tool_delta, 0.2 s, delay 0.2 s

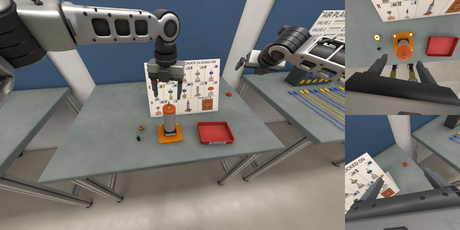R 349 223 495, 22 64 73, 96 0 -30, 110. L -20 261 360, 0 100 0, 98 0 -19, 78. Base. Head 0 46. Camera 509, 0 72 70, 100 0 0

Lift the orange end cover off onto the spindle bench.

R500499500 L500506556499500517500 B500500500 E500500
